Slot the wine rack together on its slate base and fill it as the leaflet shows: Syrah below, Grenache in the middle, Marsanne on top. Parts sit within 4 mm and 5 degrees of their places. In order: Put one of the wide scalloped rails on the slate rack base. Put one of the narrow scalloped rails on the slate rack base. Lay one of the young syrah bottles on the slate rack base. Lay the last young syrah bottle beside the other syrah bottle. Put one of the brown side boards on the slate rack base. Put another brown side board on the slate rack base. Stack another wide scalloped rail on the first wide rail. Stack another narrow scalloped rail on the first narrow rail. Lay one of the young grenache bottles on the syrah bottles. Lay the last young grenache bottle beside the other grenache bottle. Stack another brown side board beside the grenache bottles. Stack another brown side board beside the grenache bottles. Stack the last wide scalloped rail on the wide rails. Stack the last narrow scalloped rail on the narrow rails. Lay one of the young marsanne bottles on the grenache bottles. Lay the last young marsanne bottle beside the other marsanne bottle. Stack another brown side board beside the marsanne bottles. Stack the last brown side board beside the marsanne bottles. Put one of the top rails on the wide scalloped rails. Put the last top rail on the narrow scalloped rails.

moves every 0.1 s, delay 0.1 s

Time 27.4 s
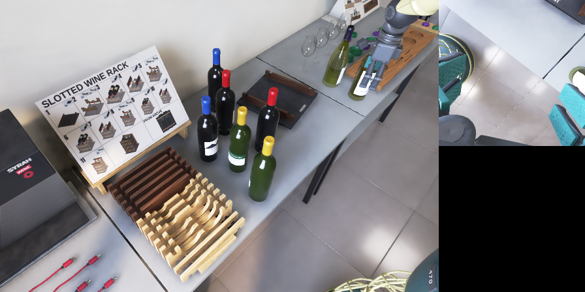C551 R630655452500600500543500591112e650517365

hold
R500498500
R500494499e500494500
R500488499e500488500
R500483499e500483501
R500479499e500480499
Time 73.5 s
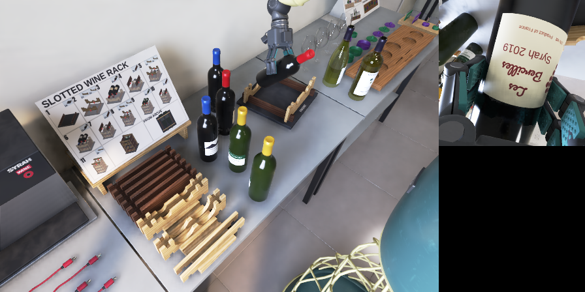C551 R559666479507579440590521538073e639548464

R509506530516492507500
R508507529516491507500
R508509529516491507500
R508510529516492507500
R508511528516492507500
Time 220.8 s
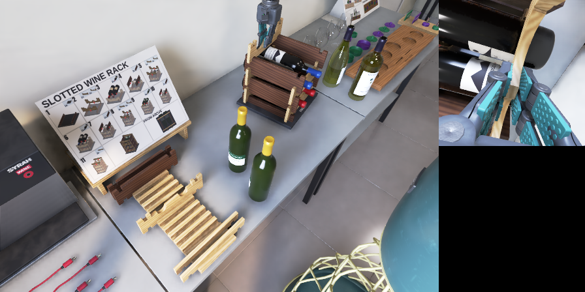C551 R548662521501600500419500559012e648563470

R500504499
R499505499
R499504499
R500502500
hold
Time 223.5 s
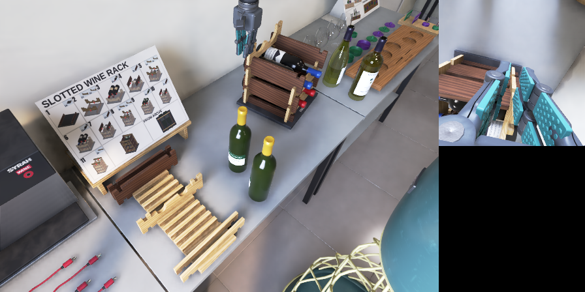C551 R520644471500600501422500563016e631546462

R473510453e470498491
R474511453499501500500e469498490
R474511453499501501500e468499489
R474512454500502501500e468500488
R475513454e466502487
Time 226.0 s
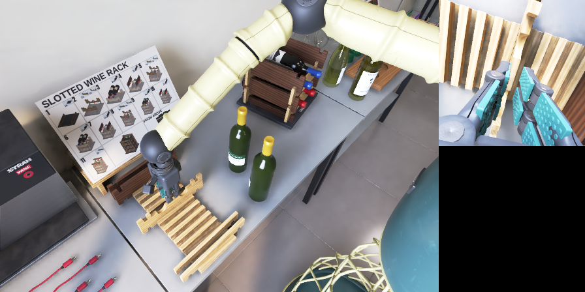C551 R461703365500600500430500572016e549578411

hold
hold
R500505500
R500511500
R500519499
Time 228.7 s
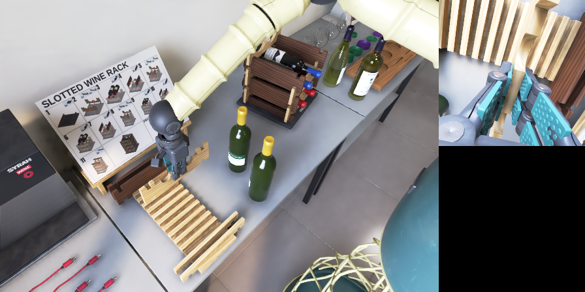C551 R470682380499600500430499571012e564559426

R528477540500498499500e534481528
R529478540500499499500e535484527
R529479541500499499500e537484526
R530481541500498499500e538486525
R531481540e539487524
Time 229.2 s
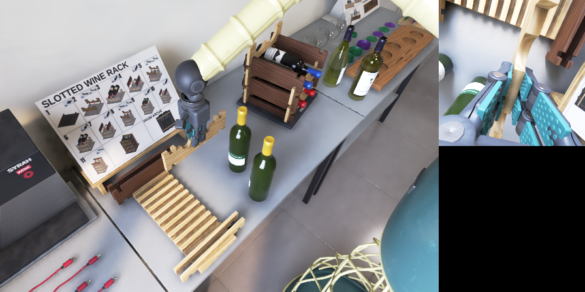C551 R485670402499600500428500569012e584550441

R533482538500499499500e540488522
R533481538500498500500e541488520
R534482538e542489519
R534482538500499499500e542491518
R535483537500499499500e542492516
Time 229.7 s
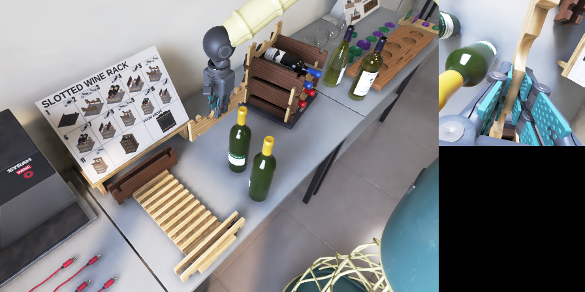C551 R503660424499600500426499567012e608543453

R535484537500498499500e544493515
R536484535e545495514
R537483535501499499500e545496512
R538484534
R538485533500499500500
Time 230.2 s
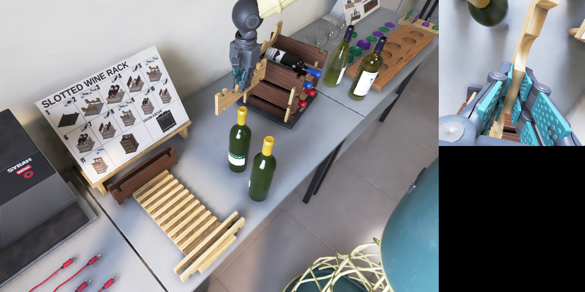C551 R523651444500600500424500565012e633540460

R539486533500498500500e547500508
R540486533500498499500e547503507
R541487533e546503504
R540487532500499499500e546503502
R541487530500498499500e546504501
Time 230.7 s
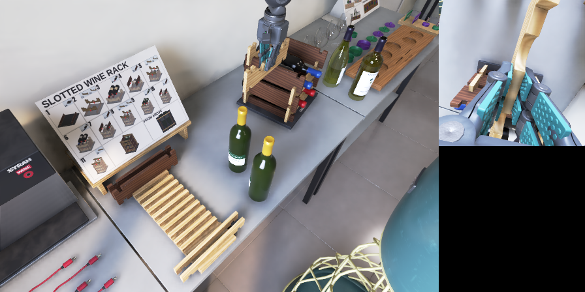C551 R545643463500600500422500563012e660542463

R542488529e546506500
R543490529501499499500e546508499
R544492529e545509497
R544494529500499500500e544512496
R545500527500498499500e544517496
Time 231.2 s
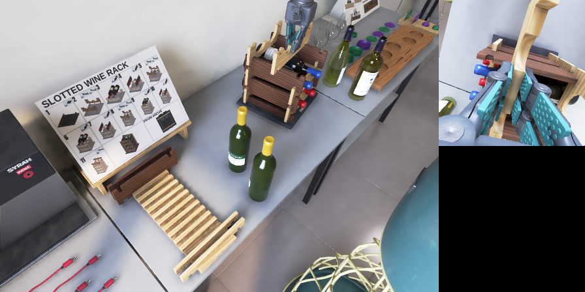C551 R569638479499600500420500561012e686547462

R545506525e540519496
R537516520
R527524514
R515527508
R505524502
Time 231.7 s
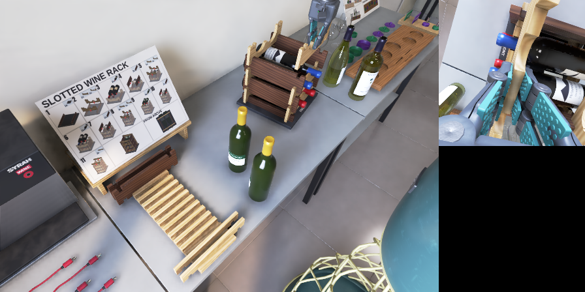C551 R589646490500600500419500559012e701556461

R501514499
hold
hold
hold
hold
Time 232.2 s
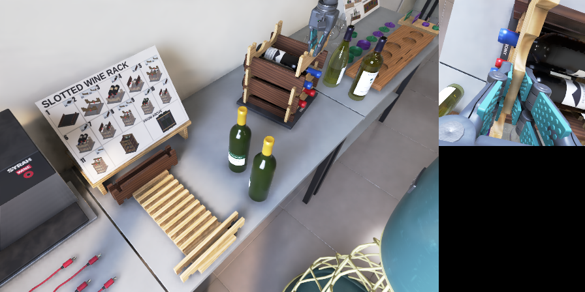C551 R590651490500600500420500559012e701557462

R499499499
hold
hold
R499499499
R499501499500499501500
R499504499501499501500
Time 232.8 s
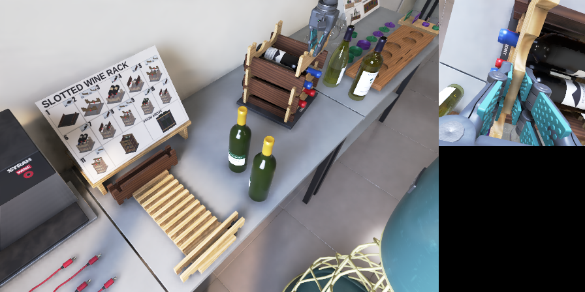C551 R590651490500600500419500559012e701557462

R500505499501500501500
R500505499
R499505499
R499504499e500504501
R500504499
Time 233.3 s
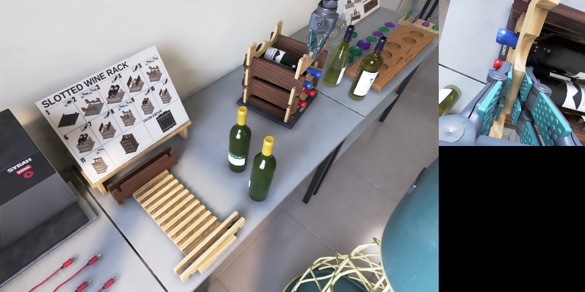C551 R589655490499600501419499559012e701559462

R500505499
R499504499
R499504499
R500504499
R500505499
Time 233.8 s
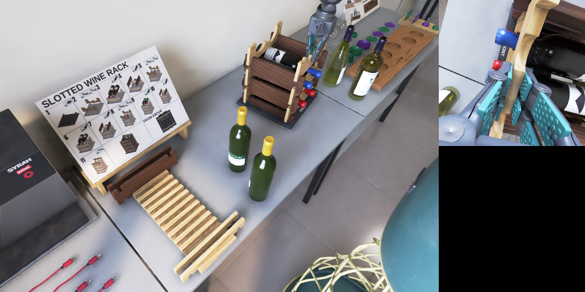C551 R589658490499600501419499559012e700559463

R500505499
R500505499
R500505499
R500504499
R500502499
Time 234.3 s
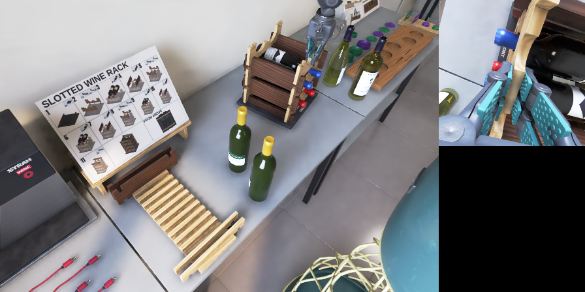C551 R590661490499600501419499559012e699560463

hold
hold
hold
R500500500500500500514
R500500500500500500510
hold
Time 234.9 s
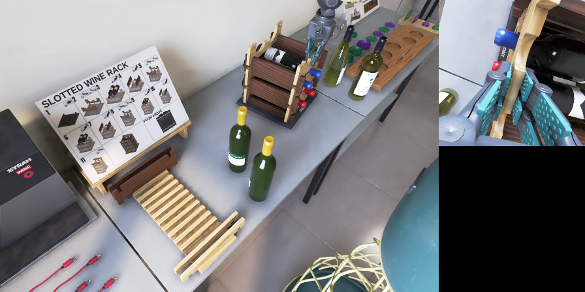C551 R590661490499600501419499559022e699560463

hold
R499497499
R499486499
R499473499e505496497
R497462495499503498500e503489496
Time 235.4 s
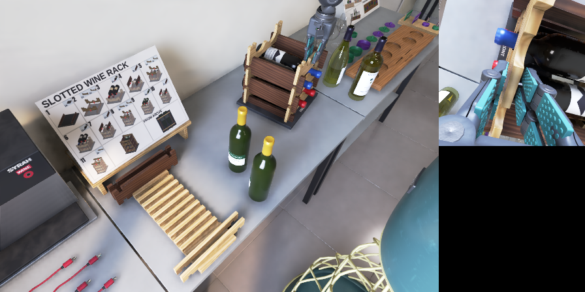C551 R589655491499600501419498559022e701559462

R493458491498507496500e492481497
R487464488497511493500e479475499
R483473485497514490526e468474501
R482481484496515489500e462476502
R482486484496516489540e461479502
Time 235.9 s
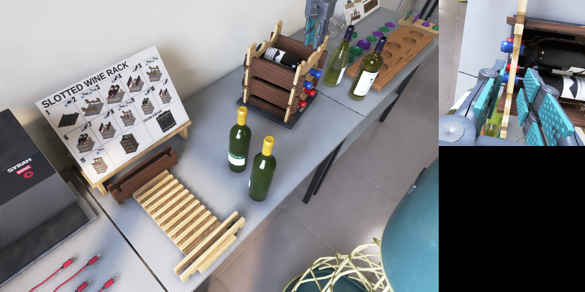C551 R583638484512599495434512574047e689547462

R482489483496516490527
R482491482496515490535
R481492482496515490500
R480494482496516490500
R481496482496516490500e465494500
